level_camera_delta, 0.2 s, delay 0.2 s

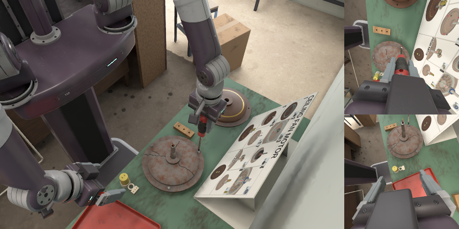R -174 658 275, 39 82 42, 73 0 -68, 94. L 96 658 457, 0 100 0, 77 0 -64, 33. Base. Camera 865, 0 80 60, 100 0 0

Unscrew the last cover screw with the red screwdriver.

R500500500 L503500495500574500490 B500500500
